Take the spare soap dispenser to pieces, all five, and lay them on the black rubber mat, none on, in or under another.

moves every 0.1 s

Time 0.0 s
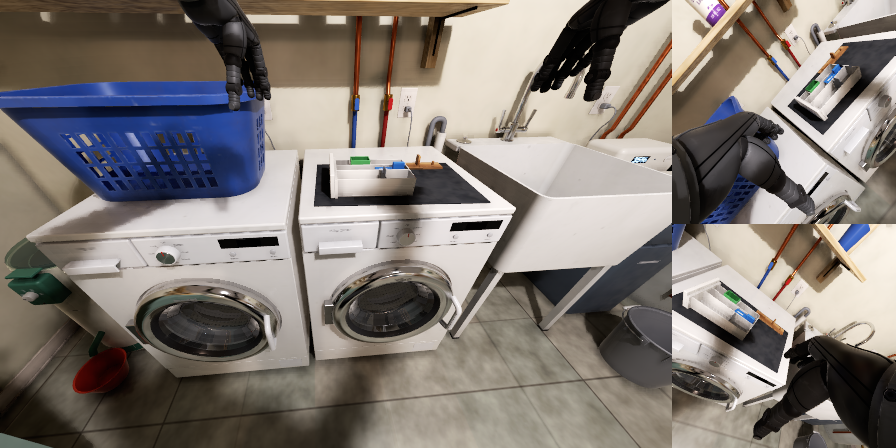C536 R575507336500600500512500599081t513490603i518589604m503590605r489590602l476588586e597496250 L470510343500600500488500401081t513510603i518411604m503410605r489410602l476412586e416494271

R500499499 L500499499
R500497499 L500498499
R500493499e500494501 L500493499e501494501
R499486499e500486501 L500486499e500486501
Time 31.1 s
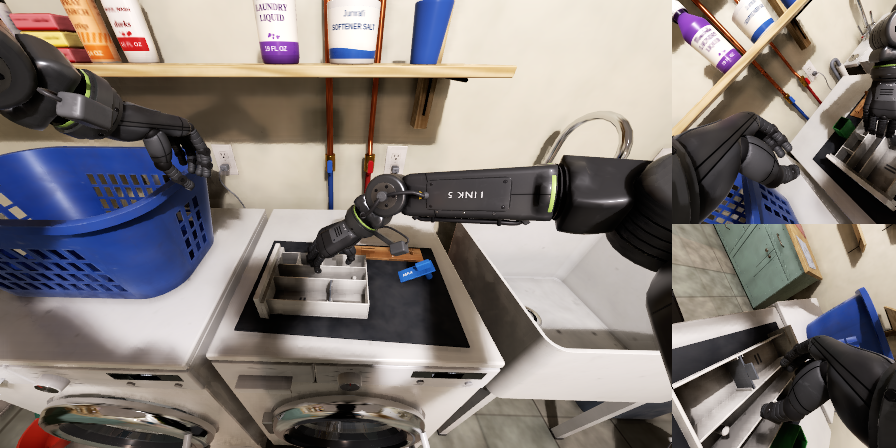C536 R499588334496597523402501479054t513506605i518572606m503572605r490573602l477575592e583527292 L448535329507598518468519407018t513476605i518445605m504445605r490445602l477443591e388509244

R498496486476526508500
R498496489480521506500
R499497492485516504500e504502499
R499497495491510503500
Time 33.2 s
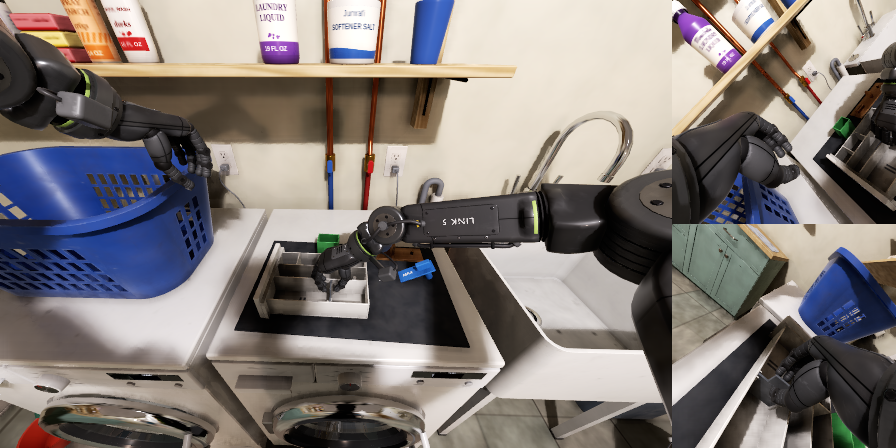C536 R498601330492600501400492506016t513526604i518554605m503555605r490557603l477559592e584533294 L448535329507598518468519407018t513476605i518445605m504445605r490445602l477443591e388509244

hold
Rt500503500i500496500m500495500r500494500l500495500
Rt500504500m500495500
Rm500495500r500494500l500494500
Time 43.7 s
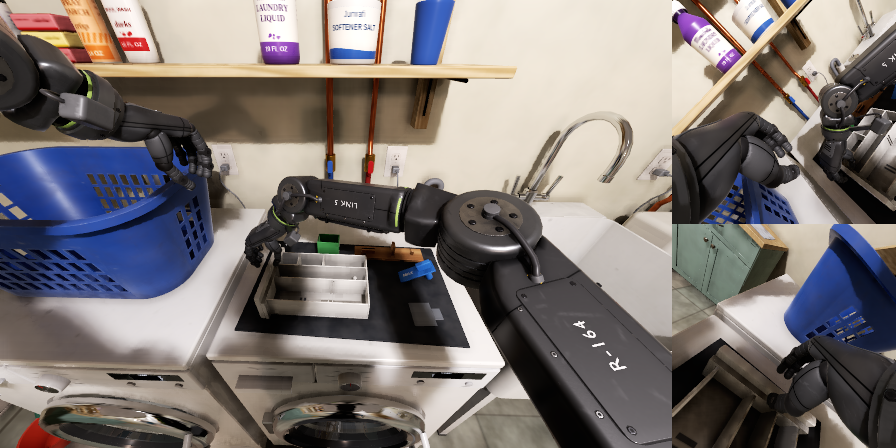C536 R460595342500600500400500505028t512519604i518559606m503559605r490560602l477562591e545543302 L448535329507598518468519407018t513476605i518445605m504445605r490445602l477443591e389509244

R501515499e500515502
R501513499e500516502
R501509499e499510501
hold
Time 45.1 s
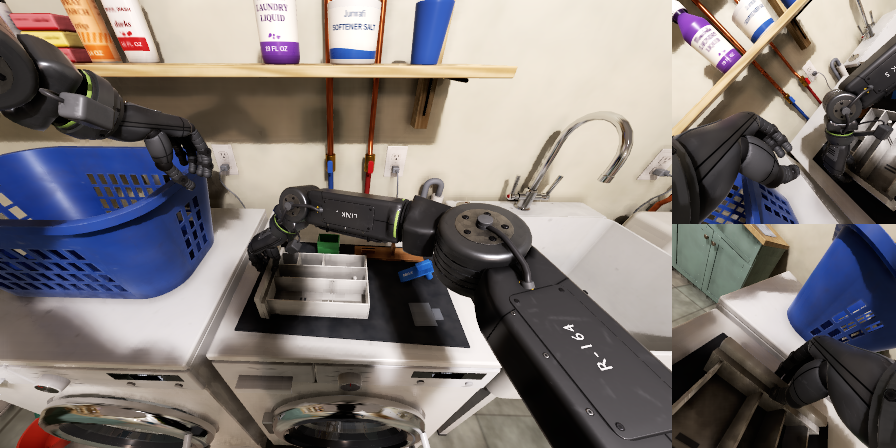C536 R460599342500600500400500505010t512527605i518550606m503551605r490551602l477553591e545548303 L448535329507598518468519407018t513476605i518445605m504445605r490445602l477443591e389509244

Rt501507497i500494498m500499499r500494500l500493500
Rt501514495i499491497m500498499r500497499
Rt502519493i499490496m500497498r500497499
R501496498r500497499
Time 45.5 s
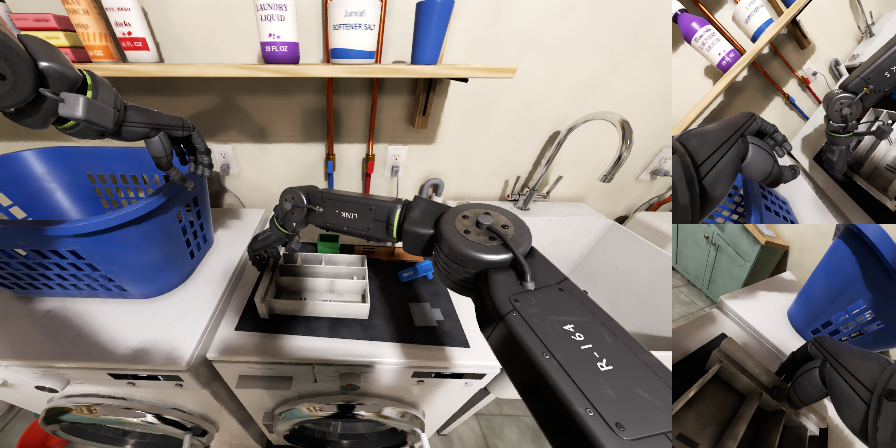C536 R460599342500600500400500505008t512528604i517548606m503549605r489548602l477546591e545548303 L448535329507598518468519407018t513476605i518445605m504445605r490445602l477443591e389509244

R501491498i499489496m500497499l500499500
R501484499e499499500
R501477499r501496498e499498500
R501471499i500489496
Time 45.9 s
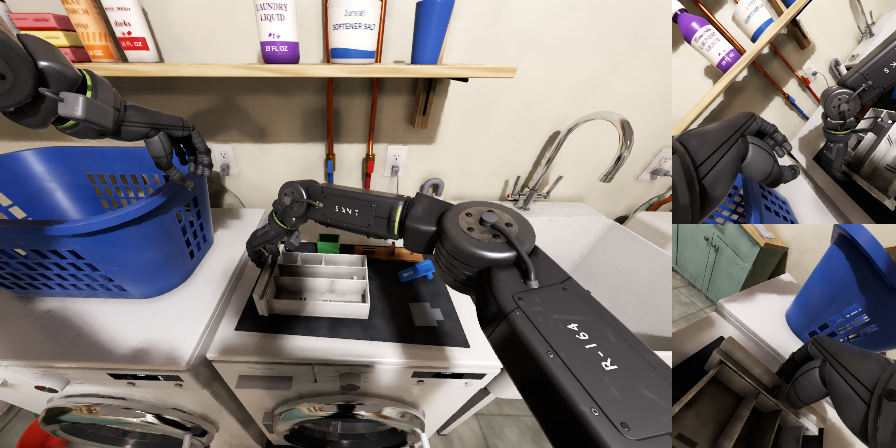C536 R460596342500600500400500505008t512528604i517548606m503549605r489548603l477545591e546547303 L448535329507598518468519407018t513476605i518445605m504445605r490445602l477443591e389509243

R501466499
R501466499
R501470498
R501478498
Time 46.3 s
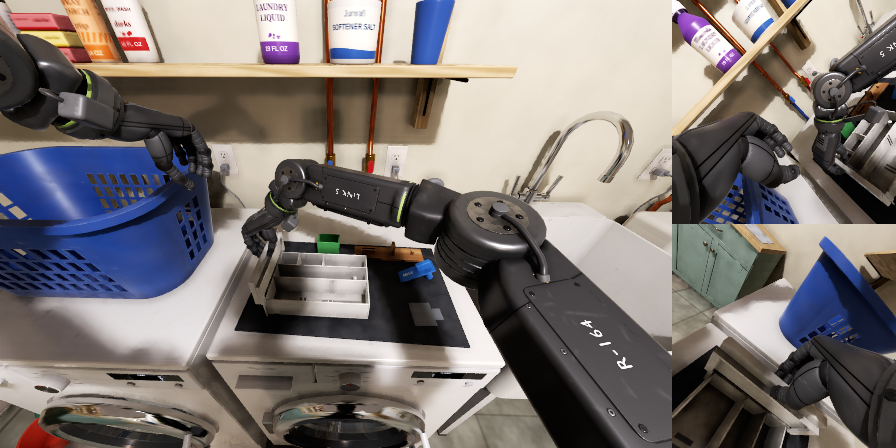C536 R460585342500600500400500505008t513528604i517548606m503549605r489548602l477545591e545543302 L448535329507598518468519407018t513476605i518445605m504445605r490445602l477443591e389509243

hold
hold
R501498499
hold
hold
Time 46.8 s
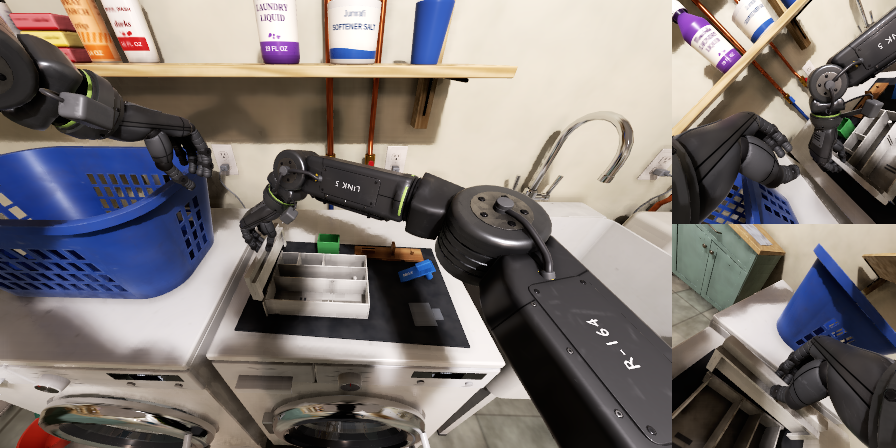C536 R460582342500600500400500505008t513528604i517548606m503549605r490548602l477545591e545541302 L448535329507598518468519407018t513476605i518445605m504445605r490445602l477443591e389509243

R509499498
R519499497
R535498496
R549498495
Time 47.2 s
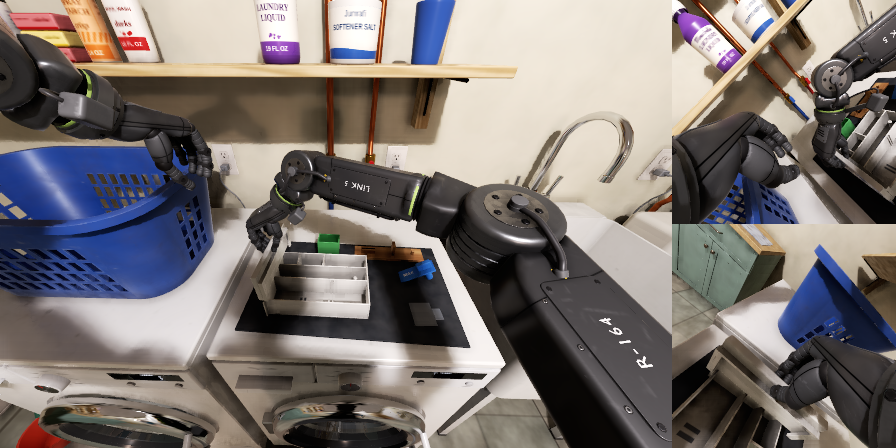C536 R465582342500600500400500505008t513528604i517548606m503549605r490548602l477545591e551541302 L448535329507598518468519407018t513476605i518445605m504445605r490445602l477443591e389509243

R561498494t500517494r500498499
R568498493500499500500
R571498493
R573498493
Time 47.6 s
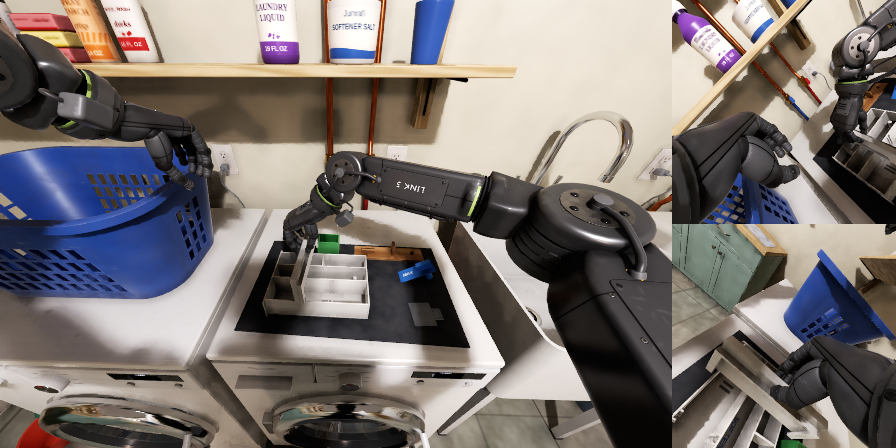C536 R485582340499600501400499505008t513528604i517548606m503549605r489548602l477545591e571540300 L448535329507598518468519407018t513476605i518445605m504445605r490445602l477443591e389509243

R573499493499499499500
R573499493
R572498492
R571499492
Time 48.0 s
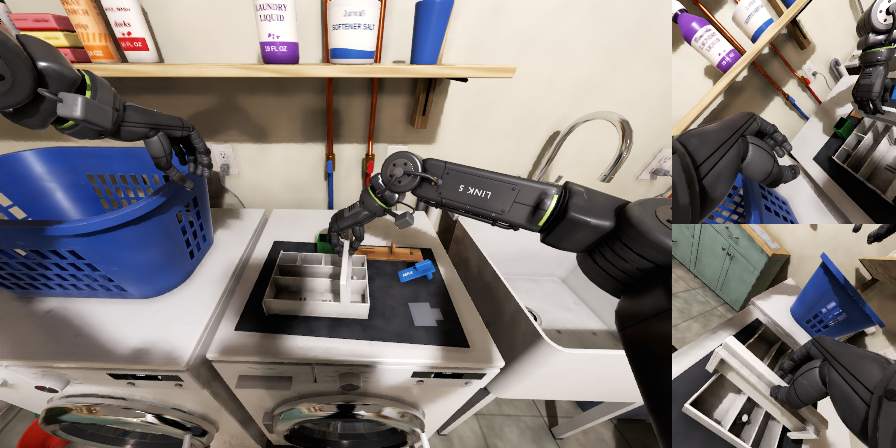C536 R509582339500600501400500504008t513528604i517548606m503549605r489548602l477545591e590542293 L448535329507598518468519407018t513476605i518445605m504445605r490445602l477443591e388509243

R566505493
R558513494499499500500
R539526496
R521537498
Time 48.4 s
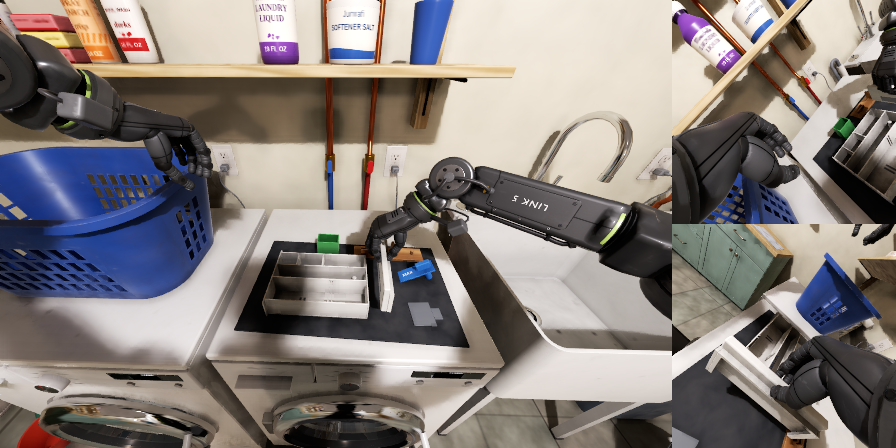C536 R527586337499600500400499504008t513528604i517548606m503549605r489548602l477545591e602546286 L448535329507598518468519407018t513476605i518445605m504445605r490445602l477443591e388509244

R508539498
R502534499
R501526498
R501518498
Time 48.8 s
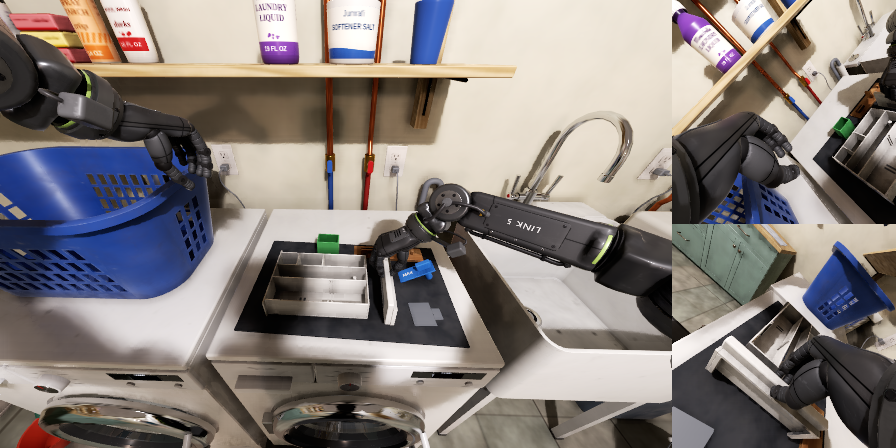C536 R529597337500600499400500503008t513528604i517548606m503549605r489548602l477545591e604551285 L448535329507598518468519407018t513476605i518445605m504445605r490445602l477443591e388509243

R501510499
hold
R500501499
hold
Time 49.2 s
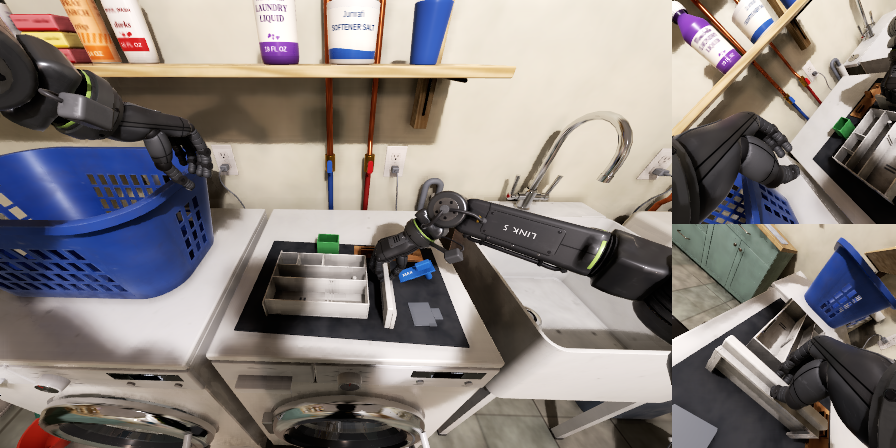C536 R530600337500600500400500504008t513528604i517548606m503549605r489548602l477545591e604552285 L448535329507598518468519407018t513476605i518445605m504445605r490445602l477443591e388509244

hold
Rt500508498i500494498m500498499r500499499
R501499499t501500500i500499500m500499500r500499500
Rt500499500i500501500m500501500r500501500l500501500
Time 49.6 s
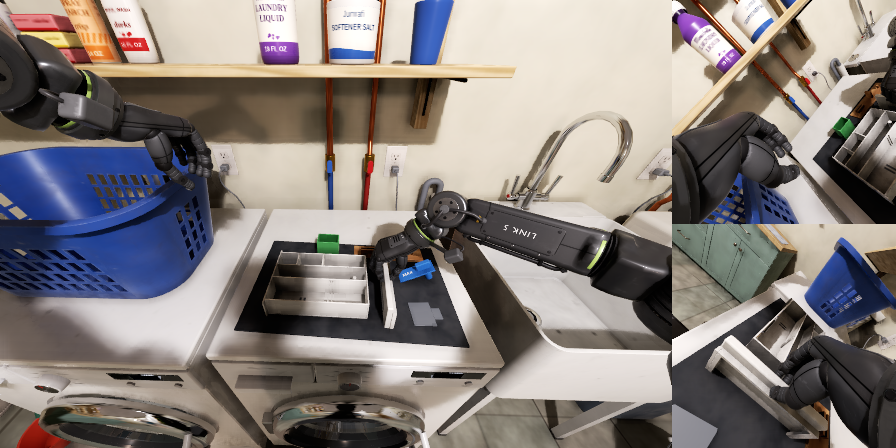C536 R530600337500600500400500504010t513527605i518549606m503549605r489548602l477545591e604552285 L448535330507598518468519407018t513476605i518445605m504445605r490445602l477443591e388509244

R500498499t500499500i500502500m500502500r500502500l500502500
R500497499t500499500i500503500m500503500r500503500l500503500
R500495499t500498500i500503500m500504500r500504500l500504500
R500488499t500492499i500510499m500509500r500509500l500510500
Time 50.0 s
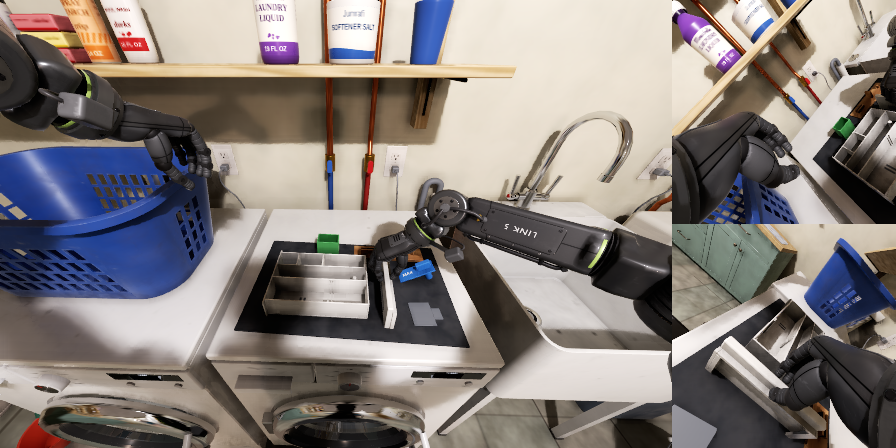C536 R529599337500600499400500503015t513525605i518552606m503552605r489552602l476549591e604552285 L448535329507598518468519407018t513476605i518445605m504445605r490445602l477443591e388509244

R501480499t500488499i500514499m500514500r500514500l499515501
R504468497t500489500
R509459493r500508500l500511500
R519453486l501507499
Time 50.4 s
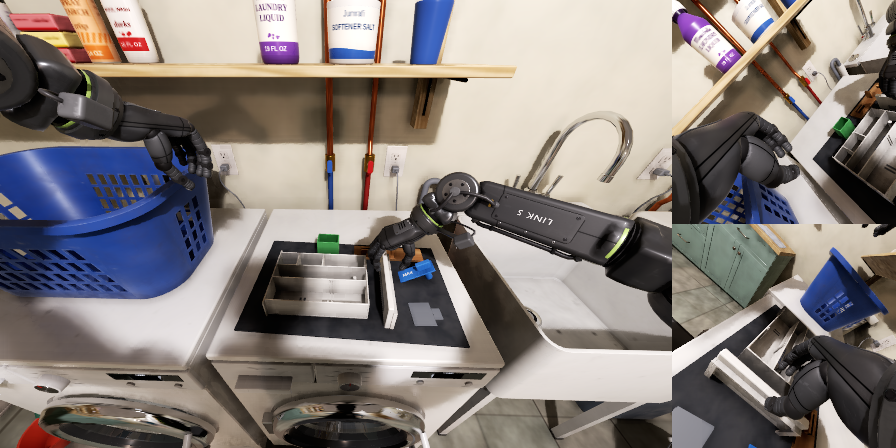C536 R531589336500600500400500504039t513513604i518565605m503565605r489565602l476564592e605548284 L448535329507598518468519407018t513476605i518445605m504445605r490445602l477443591e388509244

R529449479
R536449475
R537452474t500501500e522480470
R531462478e516478474
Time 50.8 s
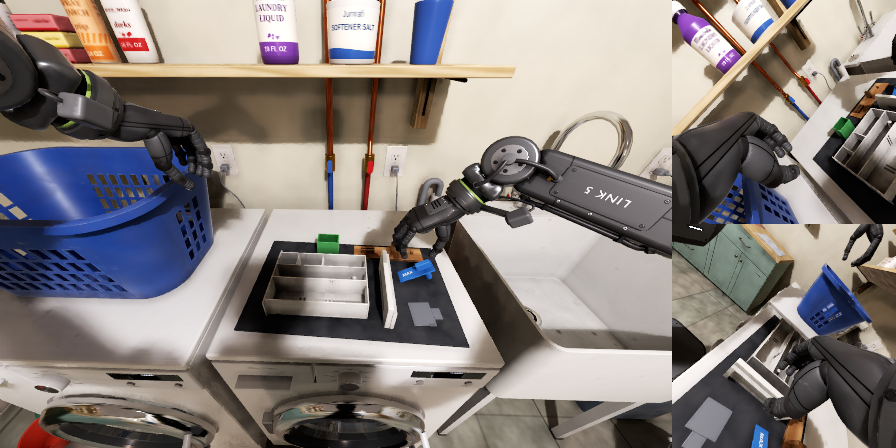C536 R542573329499600500400499504040t513513604i518565605m503566605r489566602l477568591e611542276 L448535329507598518468519407018t513476605i518445605m504445605r490445602l477443591e388509244

R522472484e510484482
R512484490e505491490
R506492495
hold
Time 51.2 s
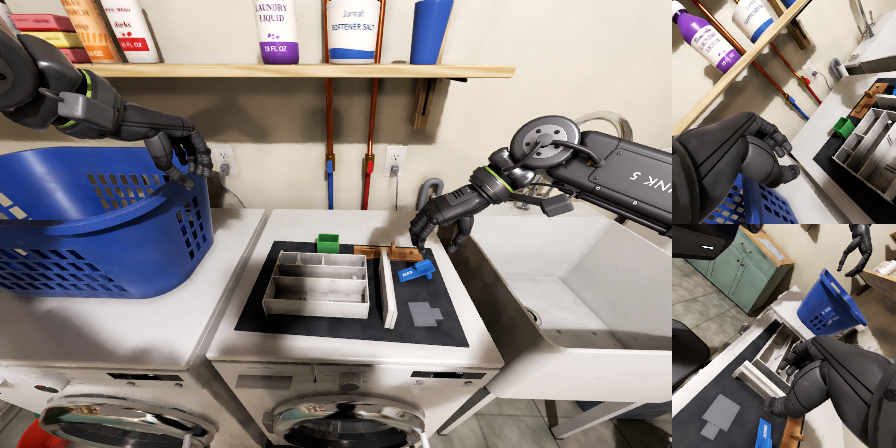C536 R546567326500600500400500504039t513513604i518565605m503566605r489566602l477568591e614538271 L448535330507598518468519407018t513476605i518445605m504445605r490445602l477443591e388509244

hold
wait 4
R499500499
hold
hold
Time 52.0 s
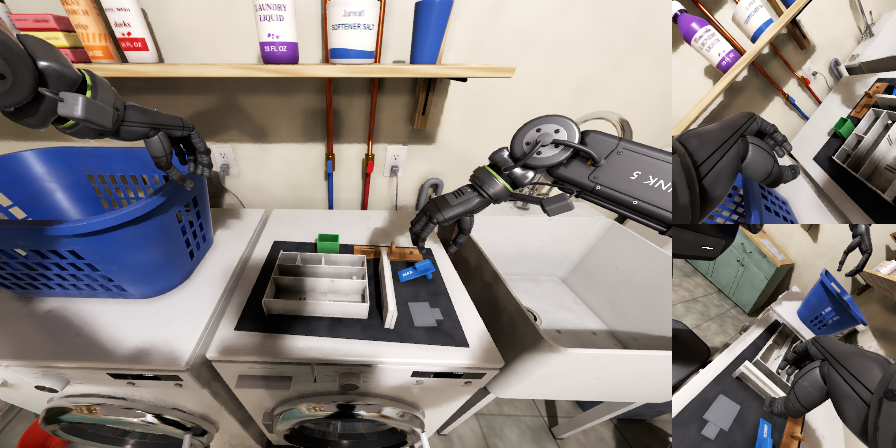C536 R546567326500600500400500504039t513513604i518565605m503566605r489566602l477568591e614538271 L448535330507598518468519407018t513476605i518445605m504445605r490445602l477443591e388509244

hold
hold
hold
hold
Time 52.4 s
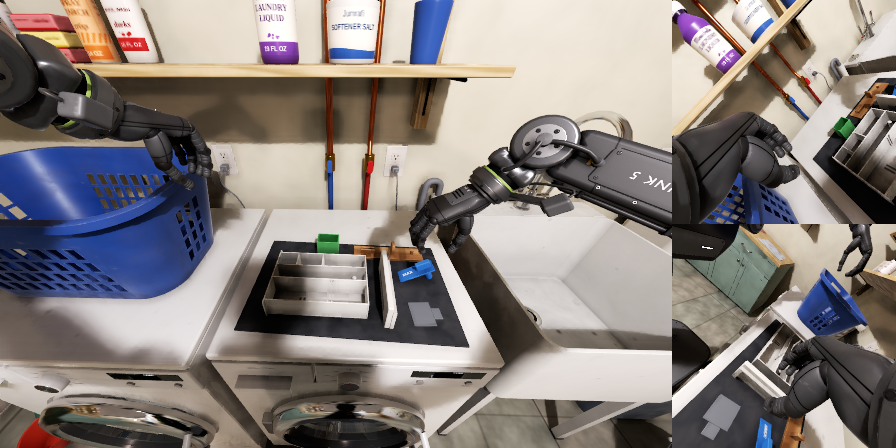C536 R546567326500600500400500504039t513513604i518565605m503566605r489566602l477568591e614538271 L448535330507598518468519407018t513476605i518445605m504445605r490445602l477443591e388509244

hold
hold
hold
hold
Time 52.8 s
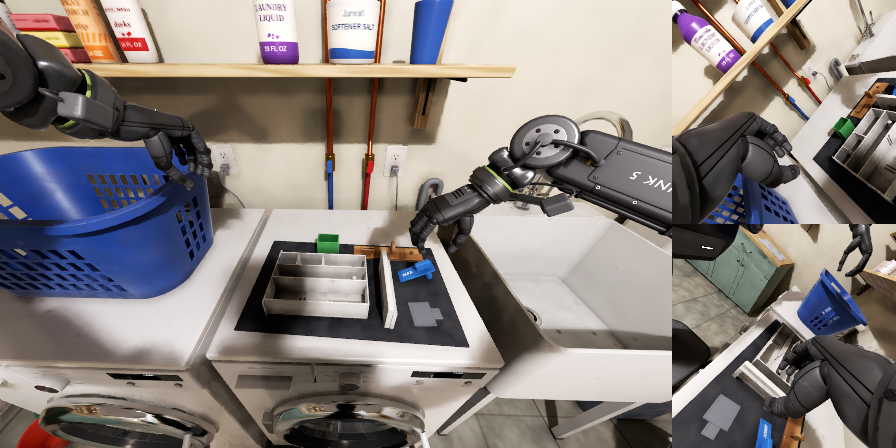C536 R546567326500600500400500504039t513513604i518565605m503566605r489566602l477568591e614538271 L448535330507598518468519407018t513476605i518445605m504445605r490445602l477443591e388509244

done
